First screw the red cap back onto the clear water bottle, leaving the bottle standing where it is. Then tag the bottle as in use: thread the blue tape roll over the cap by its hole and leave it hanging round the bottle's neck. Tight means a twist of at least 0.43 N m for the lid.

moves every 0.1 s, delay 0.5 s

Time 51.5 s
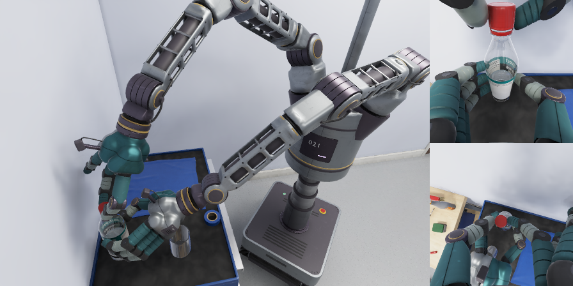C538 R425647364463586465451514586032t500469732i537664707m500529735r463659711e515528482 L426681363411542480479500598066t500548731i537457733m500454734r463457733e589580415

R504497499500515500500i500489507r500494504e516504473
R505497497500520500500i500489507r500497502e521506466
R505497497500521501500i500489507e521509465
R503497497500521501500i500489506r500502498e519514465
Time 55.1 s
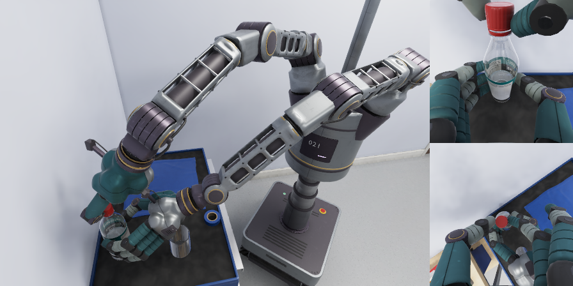C538 R426647363450586508537513592034t500469731i537625732m500531735r463634729e533552448 L427681363411542481479501598070t500550732i537455734m500451734r463454734e589580415

R503497505503482502500i500518487m500501500r500511492 L503496504t500501500m500501500r500498500
R502497504503483501500i500514489r500510492
R502498504504483501500i500506495m500498500 Li500500501
R501498504504483501500i500506494r500509492 Lr500500501
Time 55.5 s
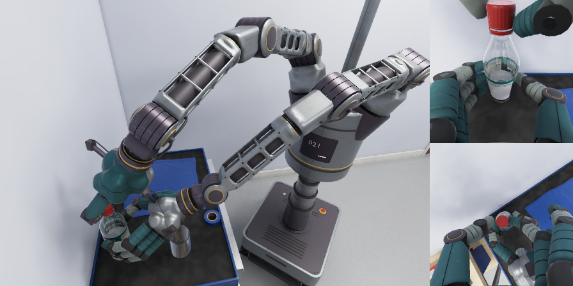C538 R425647364448585505529513595045t500463731i537640725m500536734r463645722e532546451 L426681363411542480479501598080t500555732i537449734m500446734r463448734e589580415

R502497504504483502500i500506494r500508493
R502497504503484502500i500506494
R503497502503485502500i500504497r500503497 L503497502r500501500
R502497501501490501500
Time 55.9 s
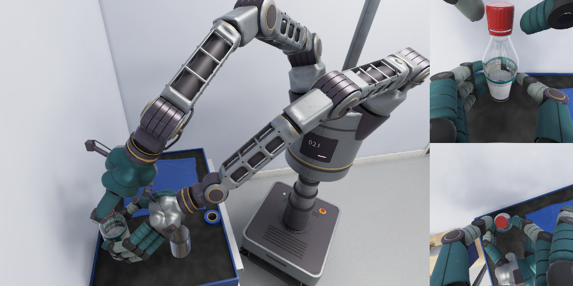C538 R425647365445583495501507600048t500461731i537656714m500537734r463656714e532535457 L427681364411542480479501598081t500556732i537447734m500446734r463446734e589579416

R503498500500496500500i500505496
Ri500506494
Ri500506494
Ri500506494
